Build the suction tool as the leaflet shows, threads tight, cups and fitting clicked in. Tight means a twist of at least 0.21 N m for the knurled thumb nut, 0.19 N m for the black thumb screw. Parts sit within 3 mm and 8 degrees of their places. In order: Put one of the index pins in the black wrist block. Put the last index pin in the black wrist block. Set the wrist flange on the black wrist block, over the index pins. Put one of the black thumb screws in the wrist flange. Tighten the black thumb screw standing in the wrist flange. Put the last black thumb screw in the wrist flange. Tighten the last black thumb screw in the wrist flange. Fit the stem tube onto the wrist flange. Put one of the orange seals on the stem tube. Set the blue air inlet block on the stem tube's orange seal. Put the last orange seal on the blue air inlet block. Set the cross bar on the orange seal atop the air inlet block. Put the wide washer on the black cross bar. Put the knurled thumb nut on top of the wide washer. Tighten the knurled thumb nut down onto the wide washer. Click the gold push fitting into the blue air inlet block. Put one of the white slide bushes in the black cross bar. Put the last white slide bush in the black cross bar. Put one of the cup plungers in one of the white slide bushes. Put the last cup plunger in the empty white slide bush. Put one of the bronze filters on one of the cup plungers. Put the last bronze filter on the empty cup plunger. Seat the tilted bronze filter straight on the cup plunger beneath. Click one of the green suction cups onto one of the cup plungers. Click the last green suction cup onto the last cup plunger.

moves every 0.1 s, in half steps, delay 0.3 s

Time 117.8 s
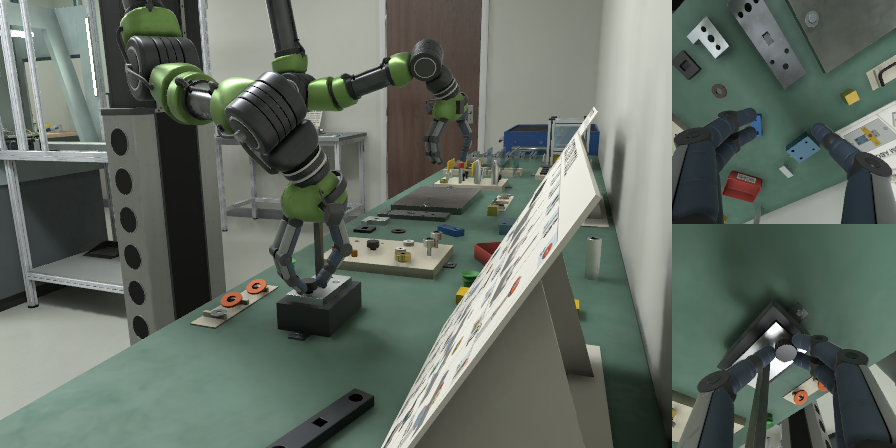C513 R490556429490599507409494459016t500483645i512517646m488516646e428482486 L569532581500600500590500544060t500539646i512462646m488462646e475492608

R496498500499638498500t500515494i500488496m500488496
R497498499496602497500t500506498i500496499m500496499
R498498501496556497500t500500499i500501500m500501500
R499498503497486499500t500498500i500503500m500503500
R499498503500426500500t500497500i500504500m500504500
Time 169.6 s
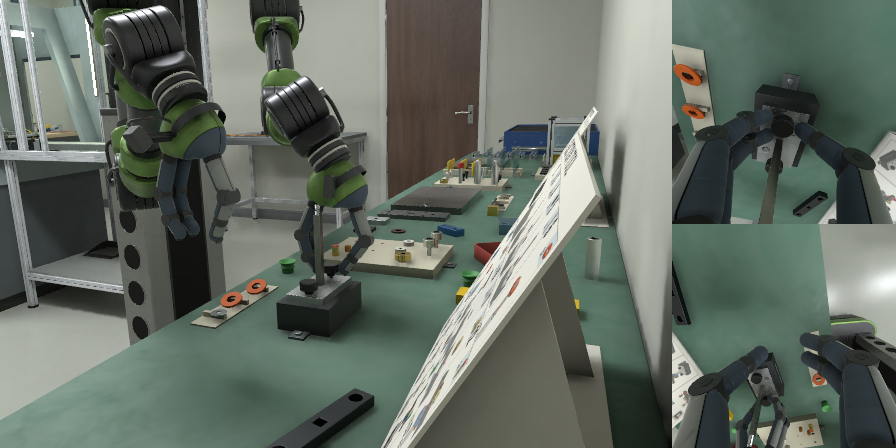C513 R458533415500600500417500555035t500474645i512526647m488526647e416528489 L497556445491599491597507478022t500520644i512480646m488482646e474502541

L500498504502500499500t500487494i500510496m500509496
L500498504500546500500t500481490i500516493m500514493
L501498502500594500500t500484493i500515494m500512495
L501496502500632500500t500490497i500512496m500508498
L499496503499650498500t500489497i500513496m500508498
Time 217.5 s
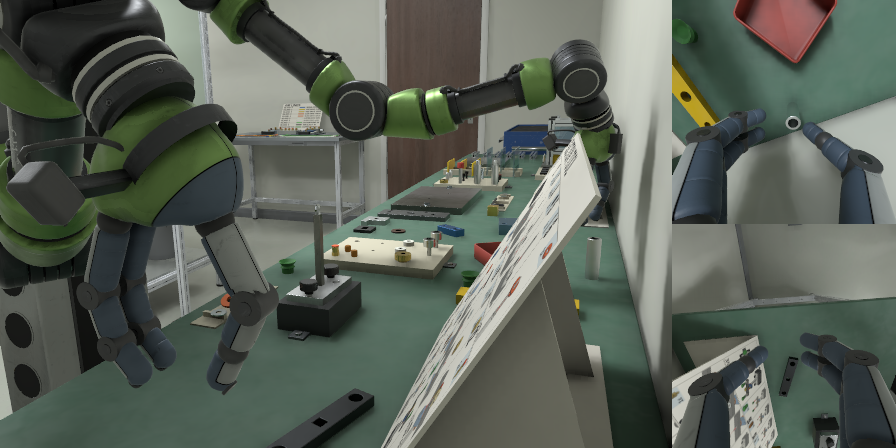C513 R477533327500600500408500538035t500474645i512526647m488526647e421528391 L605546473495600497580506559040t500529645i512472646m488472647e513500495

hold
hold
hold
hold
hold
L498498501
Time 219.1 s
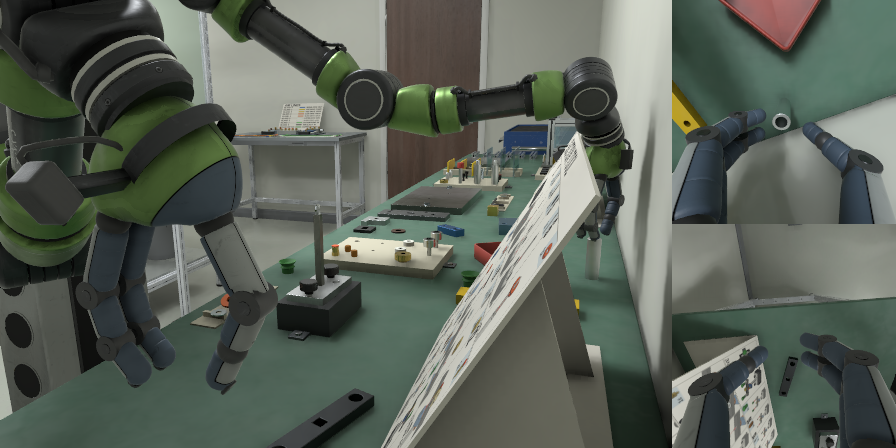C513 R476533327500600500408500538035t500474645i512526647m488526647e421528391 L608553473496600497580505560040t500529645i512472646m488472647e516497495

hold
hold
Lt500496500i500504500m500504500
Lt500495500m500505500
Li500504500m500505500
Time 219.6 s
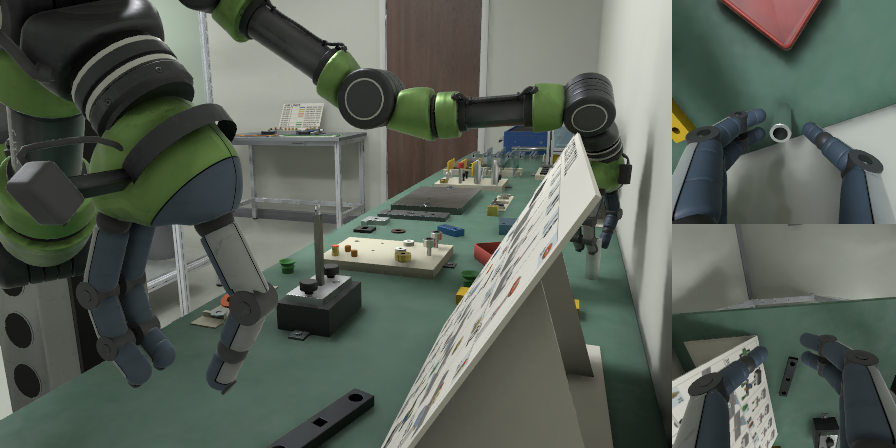C513 R476533327500600500408500538035t500474645i512526647m488526647e421528391 L608558473495600497580506560040t500529645i512472646m488472647e516496495

Lt500496500i500504500m500505500
Lt500496500i500504500m500505500
Lt500496500i500504500m500505500
Lt500496500i500504500m500505500
Lt500496500i500504500m500505500
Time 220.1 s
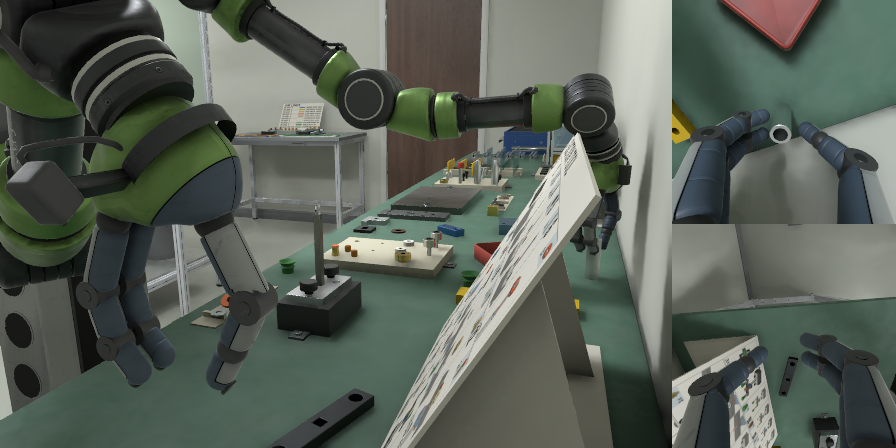C513 R476533327500600500408500538035t500474645i512526647m488526647e421528391 L608558473495600497580506560031t500525645i512476646m488477647e516496495

Lt500496500i500504500m500505500
Lt500496500i500504500m500505500
Lt500496500i500504500m500505500
Lt500501500i500504500m500500499
Lt500497499i500502500m500503499
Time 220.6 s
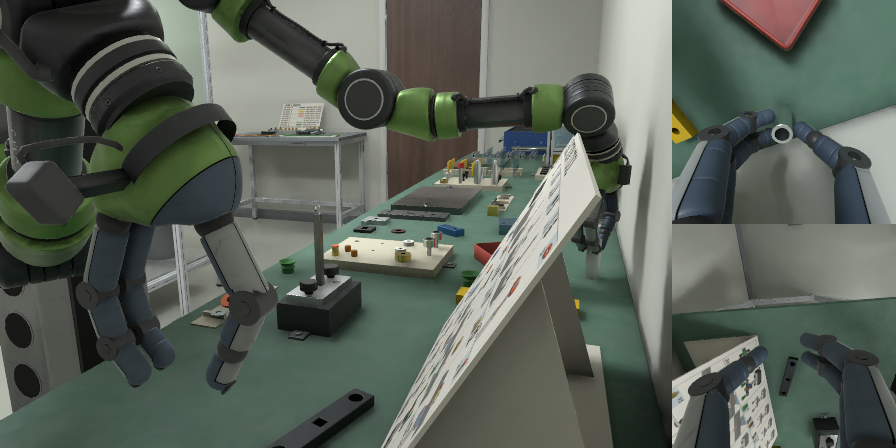C513 R476533327500600500408500538035t500474645i512526647m488526647e421528391 L608558473495600497580506560018t500518645i512482646m488484647e516496495

Lt500491496i500506498m500508497
Lt500485494i500509496m500511496
Lt500489496i500507497m500509497
Li500508497
L499492503
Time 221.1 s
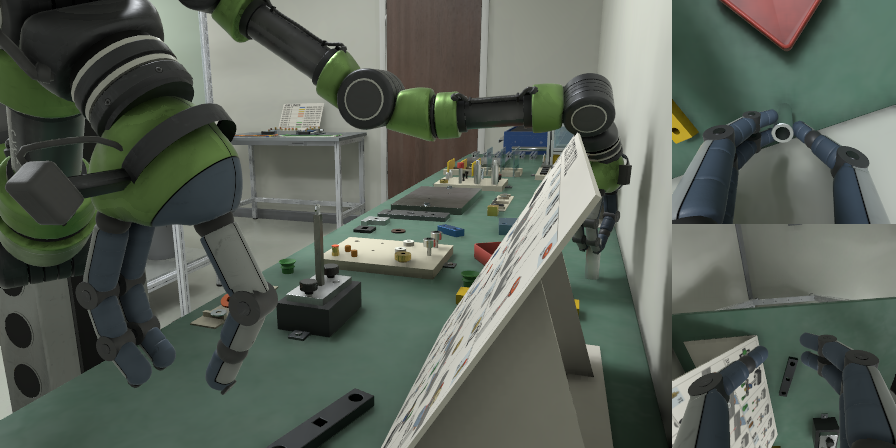C513 R476533327500600500408500538035t500474645i512526647m488526647e421528391 L608558473495600497580506560014t500517645i512485647m488487647e516496495

L499486503
L499474503
L497466503
L496470501
L496480501
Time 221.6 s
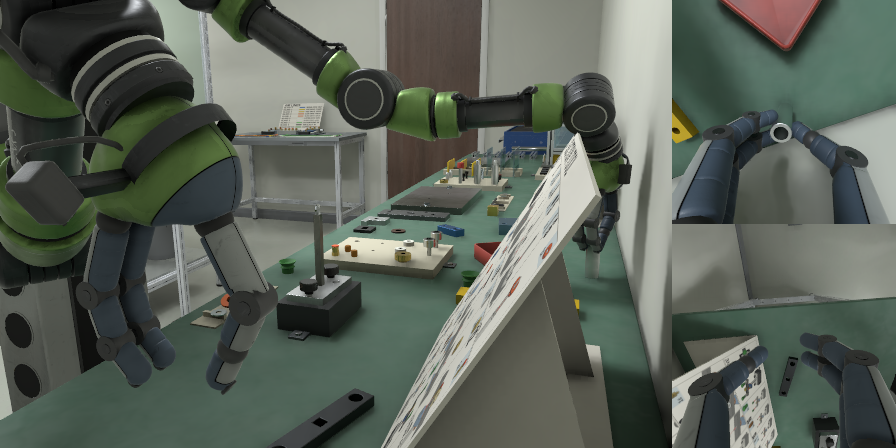C513 R476533327500600500408500538035t500474645i512526647m488526647e421528391 L608557473495600497580506560011t500515644i512485646m488487646e516496495

hold
hold
hold
hold
hold
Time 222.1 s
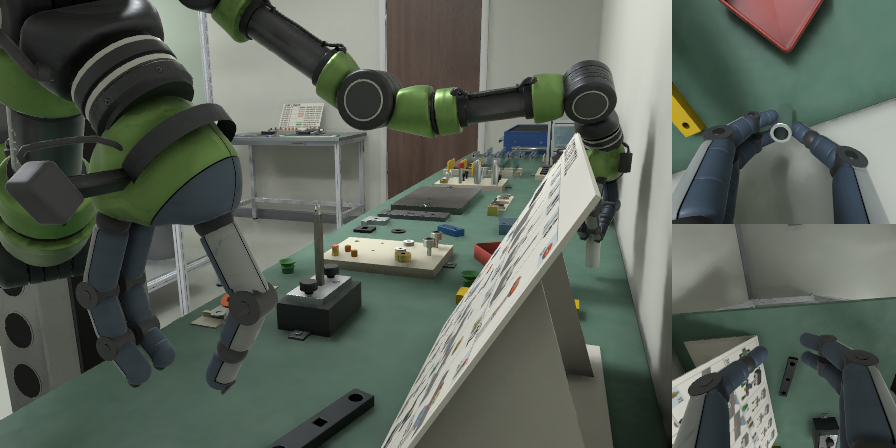C513 R476533327500600500408500538035t500474645i512526647m488526647e421528391 L608553473495600497580506560011t500515644i512485646m488487646e516497495

R498492501 L497492503
R498482501e502484499 L497482503e502480499
R499468503e502468499 L497468503e502466499
R499454503e502454499 L499454503e504448499
R499442503e503446497 L499442503e504442499
R499432503e506442494 L499432503e504440499
R498434501e505442494 L498434501e504440499
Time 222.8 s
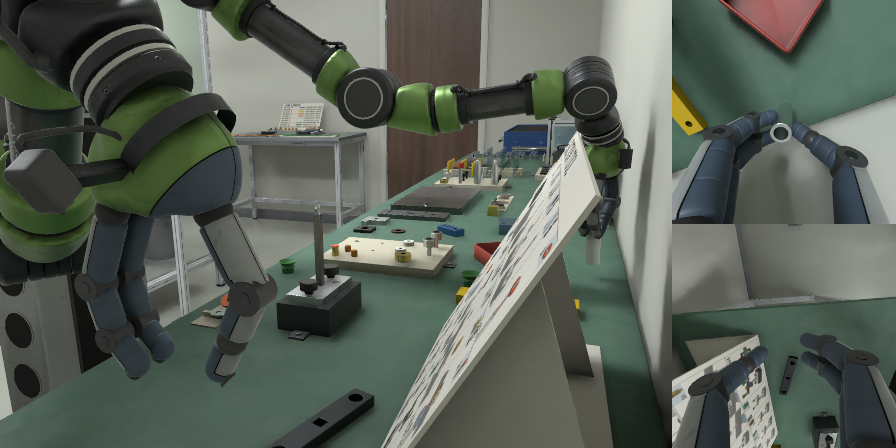C513 R476532326500600500408500538035t500474645i512526647m488526647e421527391 L608552473495600497580506560011t500515644i512485646m488487646e515495495

R498438501e505442496 L496438501t500491497i500509496e503440497
R498442501e503442497 L496442501e503440497
R499444503e502444499 L497444503e504440499
R499442503e502444499 L499442503e504440499
R499444503e502444499 L499444503e504440499
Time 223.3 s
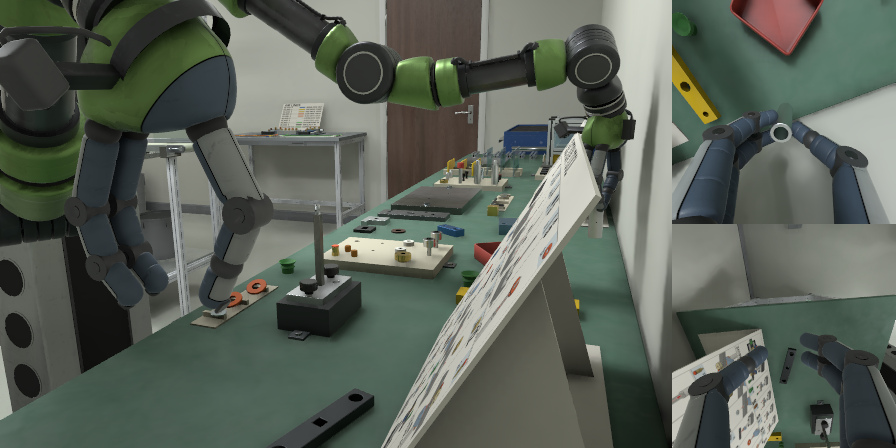C513 R476519327500600500408500538035t500474645i512526647m488526647e422516390 L608539473495600497580506560011t500515644i512485646m488488646e516485495

R499446503e502444499 L499444503e504440499
R499444503e502444499 L497444503e504440499
R497442503e502444499 L496442501e504440499
R496444501e502444499 L496444501e503440497
R496444501e502444499 L498444501e503440497
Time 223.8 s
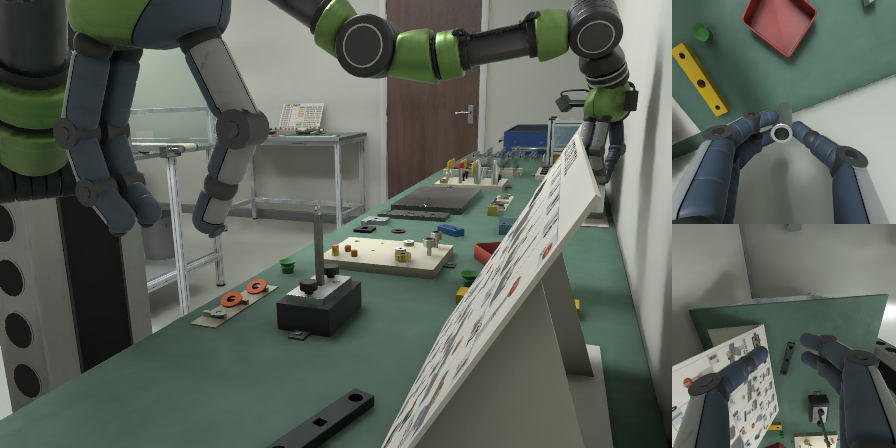C513 R477509327500600500408500538035t500474645i512526647m488526647e422505390 L608528473495600497580506560011t500515645i512486646m488488646e516474495

R498446501e502444499 L499446503e504440499
R499444503e502444499 L499444503e504440499
R499444503e502444499 L497444503e504440499
R499444503e502444499 L497444503e504440499
R499444503e502444499 L497444503e504440499
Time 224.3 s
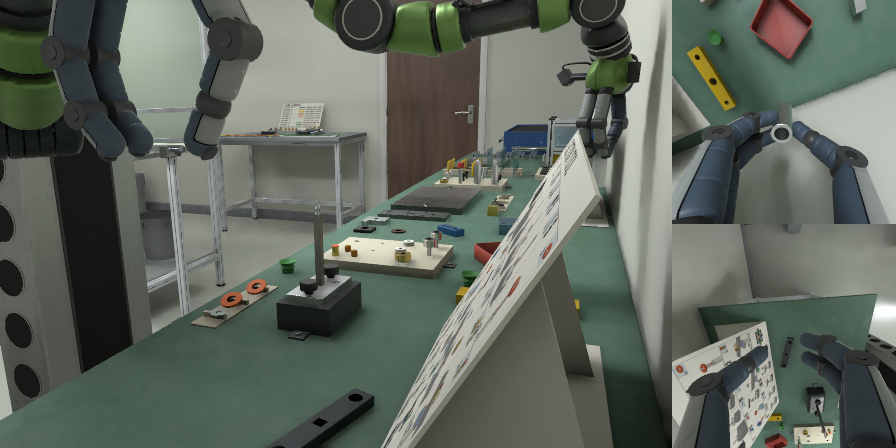C513 R476498326500600500408500538035t500474645i512526647m488526647e422494390 L608518473495600497580506560011t500515645i512486646m488488646e515463495

R499450503e501444502 L499448503e504438499
R499460503e497448505 L498458501e503440497
R499472503e497464505 L498472501e503456497
hold
L497492503
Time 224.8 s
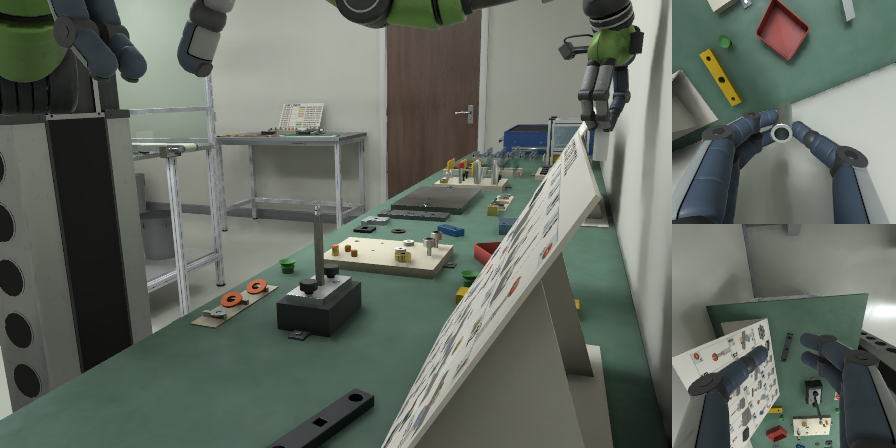C513 R477487327500600500408500538035t500474645i512526647m488526647e422484390 L608507473495600497580506560011t500515645i512486646m488488646e515453495

R498496501
hold
hold
hold
R497498503 L470494493500502500500
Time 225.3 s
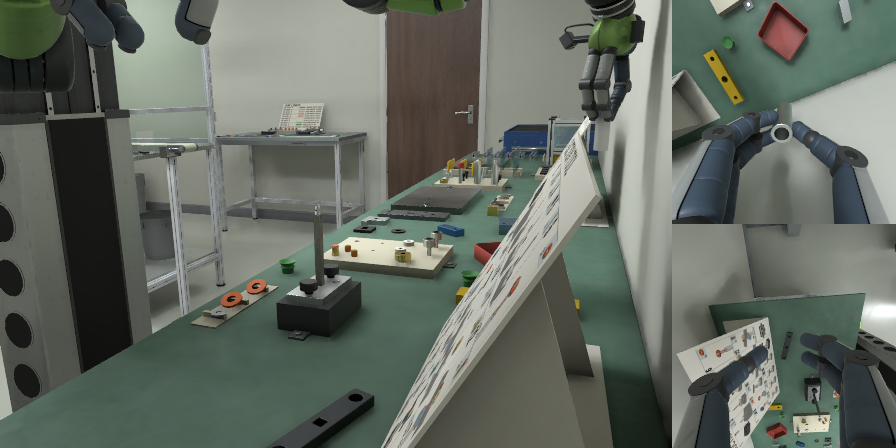C513 R477484327500600500408500538035t500474645i512526647m488526647e421479391 L608504473495600497580506560011t500515645i512486646m488488646e515448495

L443494485500504500500
L405496471500508500500
L380500467500512500500t500490496
L361502460501516502500t500488495i500510496m500509496
L353504460501518502500t500487495i500511496m500510496
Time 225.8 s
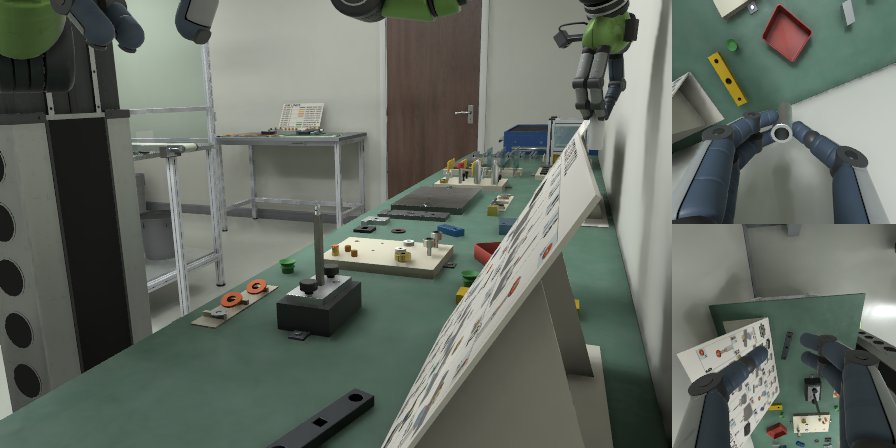C513 R477484327500600500408500538035t500474645i512526647m488526647e421479391 L604503471495600497580506559011t500515645i512486646m488488646e513451495

L348508458501520504500t500486494i500512495m500511495
L346514457501522504500m500511496
L345514455501524504500
L345512455501524504500
L346508457501524504500
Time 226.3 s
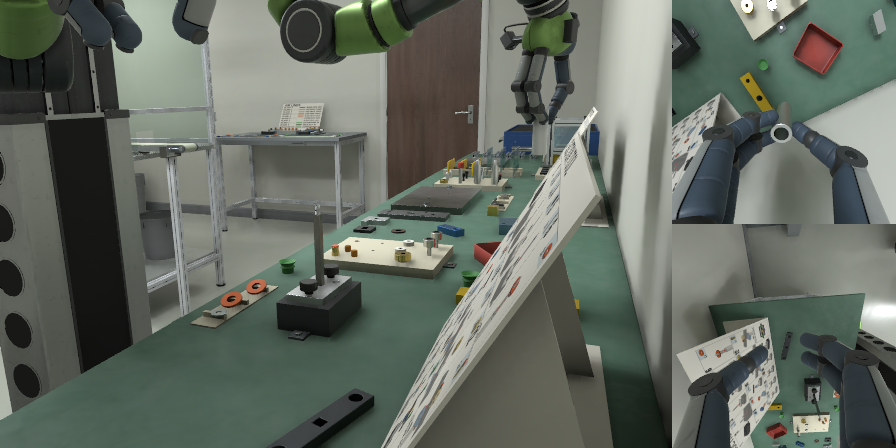C513 R476484326500600500408500538035t500474645i512526647m488526647e421479391 L577504463495600498586505550011t500515644i512486646m488488646e493468496

L346508458503524503500
L346506458503524503500
L346506457501524504500
L346506457501524504500
L346508458501524504500
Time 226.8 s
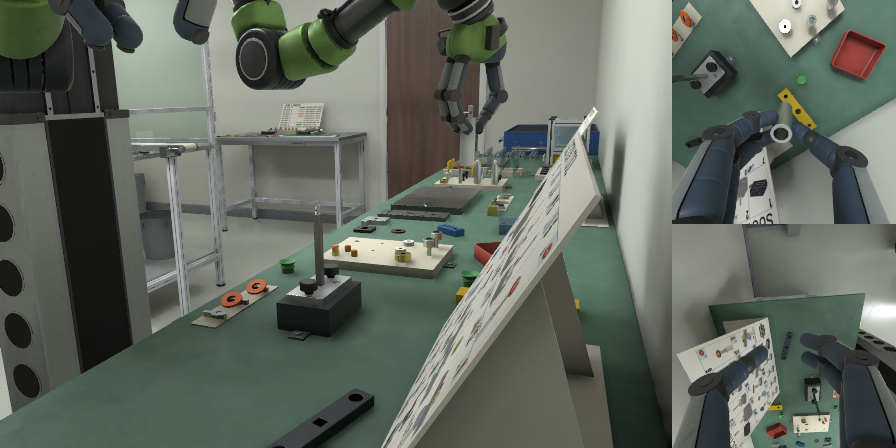C513 R476484326500600500408500538035t500474645i512526647m488526647e421479391 L547506454494600500593506536011t500515644i512486646m488488646e473479499

L346512463501522504500
L346514465501520504500
L354516464501518504500
L369516464501514504500
L396522470501510502500
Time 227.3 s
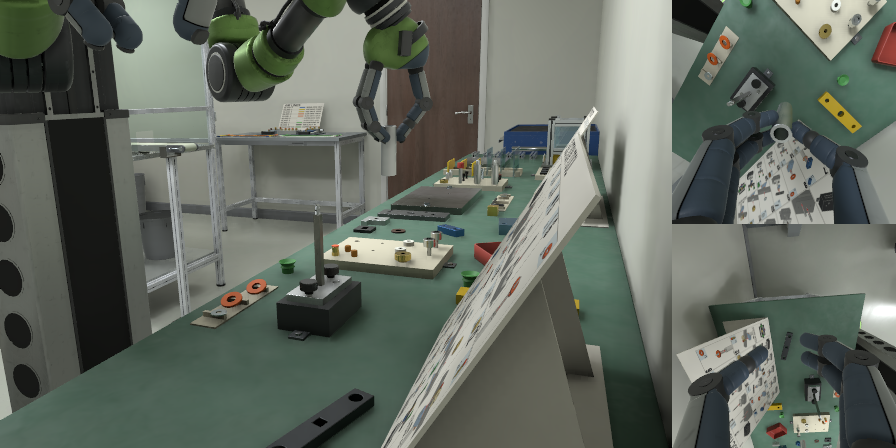C513 R476484326500600500408500538035t500474645i512526647m488526647e421479391 L517508445493600502598507520011t500515644i512486646m488488646e458484505

L426526477
L456522487
L479512494499502503500t500489497i500511496m500509497
Lt500492497i500509496m500507497
hold
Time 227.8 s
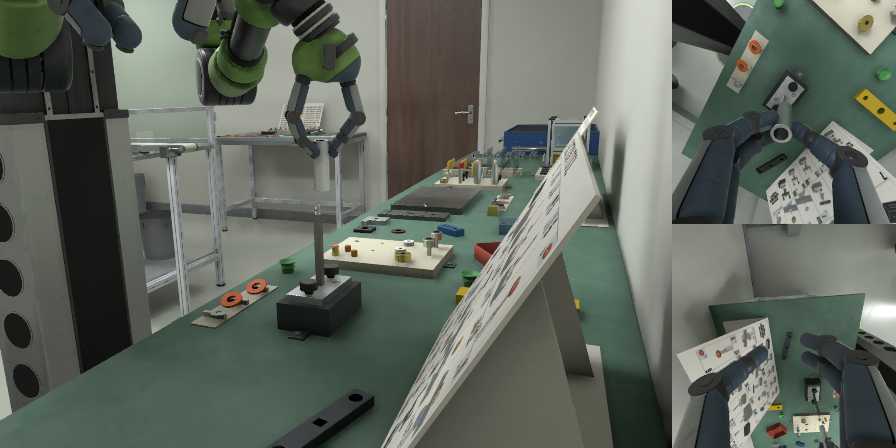C513 R476484326500600500408500538035t500474645i512526647m488526647e421479391 L495512439492600504599507513010t500515644i512486646m488488646e450485509

Li500509497
Lt500491497
hold
hold
L500504500499500498500
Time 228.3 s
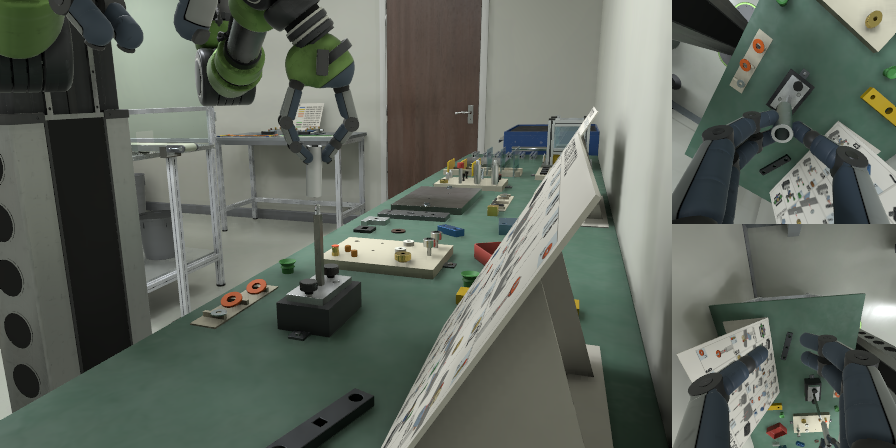C513 R476484326500600500408500538035t500474645i512526647m488526647e421479391 L493513438491600504599508512011t500516645i512486646m488488646e450485509

L501508496499500496500
L501512496
L499512496
L498512501
L498512501
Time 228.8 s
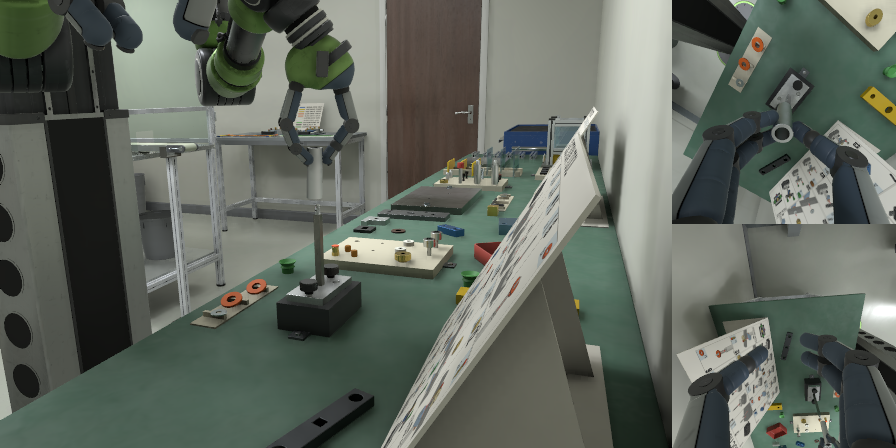C513 R476484326500600500408500538035t500474645i512526647m488526647e421479391 L493514437492600503599507512011t500516645i512486646m488488646e450485509

L499514503
L499516503
L499516503
L499516503
L499516503
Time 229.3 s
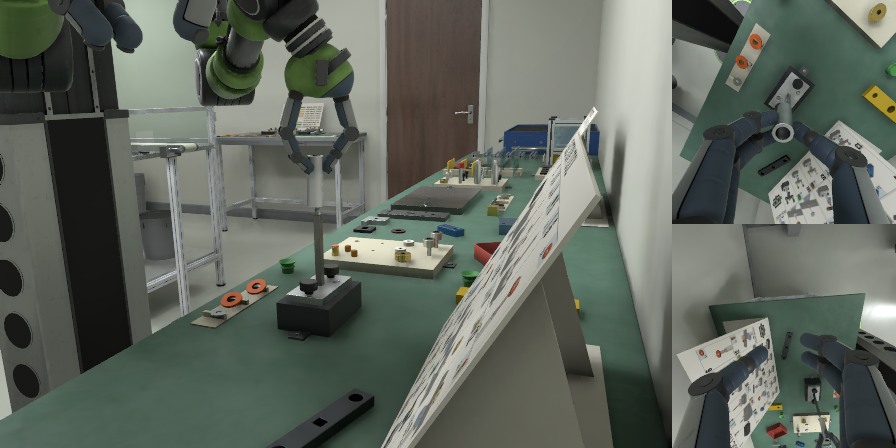C513 R476484326500600500408500538035t500474645i512526647m488526647e421479391 L493517437493600503599507512010t500515645i512486646m488489646e449485510

L499516503
hold
Lt500492497i500509496m500506498
hold
hold
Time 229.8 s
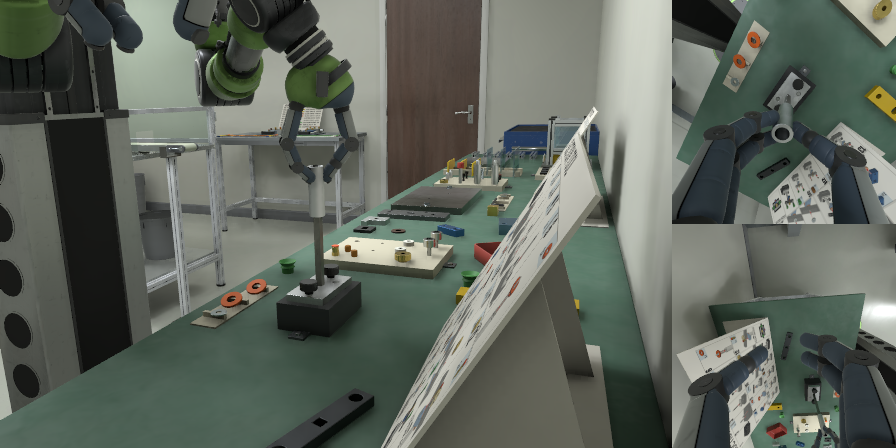C513 R476484326500600500408500538035t500474645i512526647m488526647e421479391 L493520437493600503599507512008t500514645i512487646m488490645e449485511

hold
hold
hold
L499500504
hold
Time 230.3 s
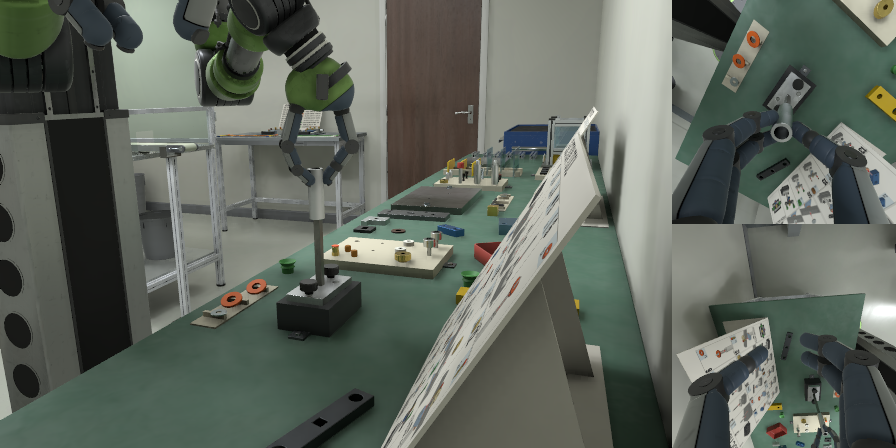C513 R476484326500600500408500538035t500474645i512526647m488526647e421479391 L493521437493600503599507512010t500515645i512486646m488490646e449485511

hold
L499512504
L499526504
L497548505
L499564504
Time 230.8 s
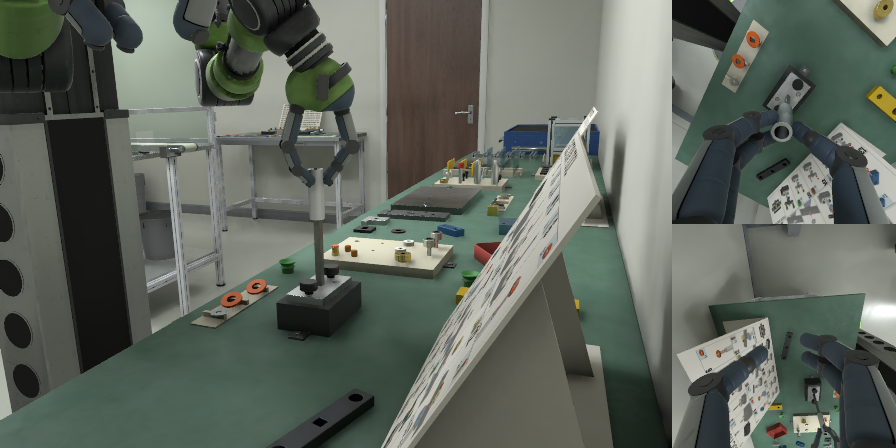C513 R476484326500600500408500538035t500474645i512526647m488526647e421479391 L494521437493600503599507512010t500515645i512486646m488489646e449485511

L499578503
L498584501t500489496i500511496m500509497
L497582503t500487495i500512495m500510496
L497574503t500486494i500513494m500511495
L499558503
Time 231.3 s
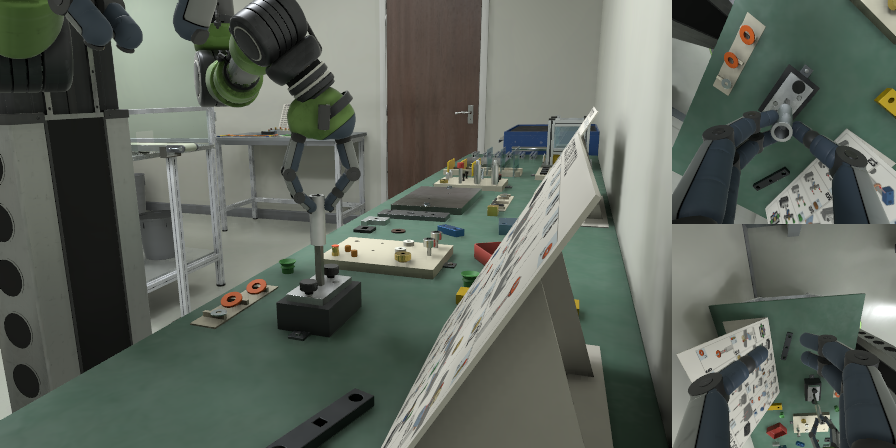C513 R476484326500600500408500538035t500474645i512526647m488526647e421479391 L494530437493600504599507512010t500515645i512486646m488489646e448486513

L499542503t500489496i500510496m500508497
L499524503t500496499i500503499m500503499
Lt500501500i500499500m500499500
Lt500502500i500498500m500498500
Lt500503500i500497500m500497500
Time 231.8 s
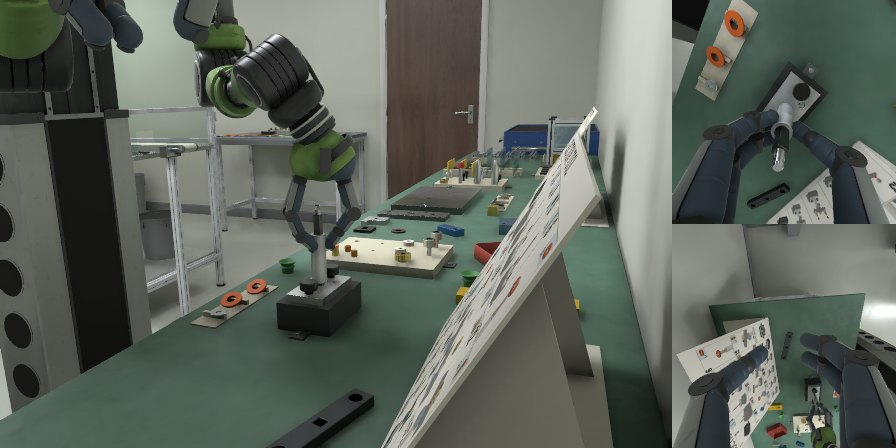C513 R476484326500600500408500538035t500474645i512526647m488526647e421479391 L494545437493600504599507512010t500515645i512486646m488490646e448486513

Lt500504500i500496500m500495500
Lt500513500i500487500m500483500
Lt500511500i500490500
Lt500507500m500489500
hold
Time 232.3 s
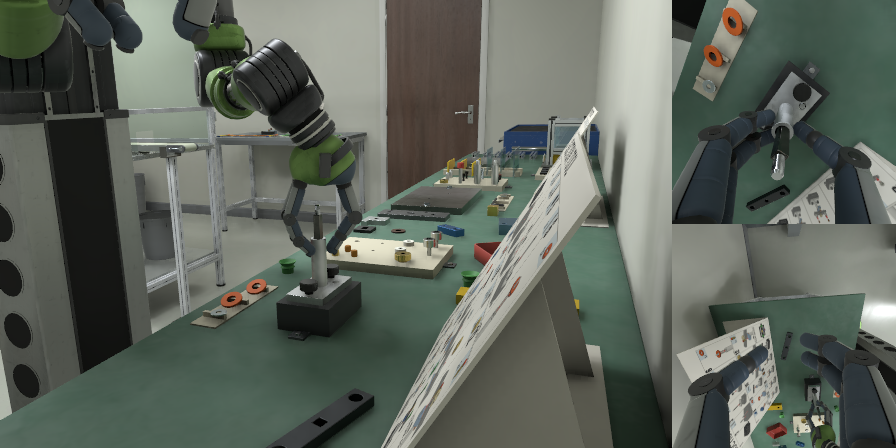C513 R476484326500600500408500538035t500474645i512526647m488526647e421479391 L493546437493600503599507512019t500520645i512481646m488485646e448486513

L501496502
L501484502
L501466502
L500440500
L500418500
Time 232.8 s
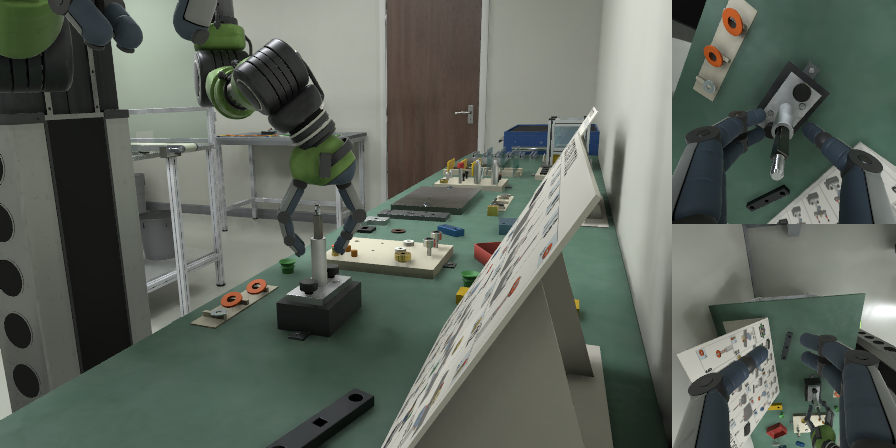C513 R476484326500600500408500538035t500474645i512526647m488526647e421479391 L494545437493600503599507512040t500529645i512472646m488472646e448486513

L499406503
L497410505
L497436505
L497464505
hold
